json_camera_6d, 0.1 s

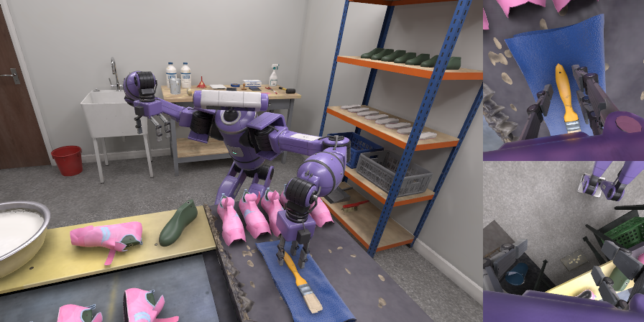R -410 -112 1176, -5 89 45, 89 24 -38, 128. L 152 306 822, -4 89 45, 95 -10 29, 46. Camera 663, 5 -89 -45
{"right": {"position": [-0.410, -0.112, 1.176], "rotation": [0.449, -0.381, 0.809, 0.892, 0.239, -0.383], "gripper": 0.128}, "left": {"position": [0.152, 0.306, 0.822], "rotation": [-0.299, -0.439, 0.848, 0.953, -0.096, 0.286], "gripper": 0.046}}

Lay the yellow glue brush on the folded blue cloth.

{"right": {"position": [-0.410, -0.112, 1.176], "rotation": [0.449, -0.380, 0.809, 0.892, 0.239, -0.383], "gripper": 0.128}, "left": {"position": [0.153, 0.297, 0.817], "rotation": [-0.299, -0.439, 0.848, 0.953, -0.096, 0.286], "gripper": 0.046}}
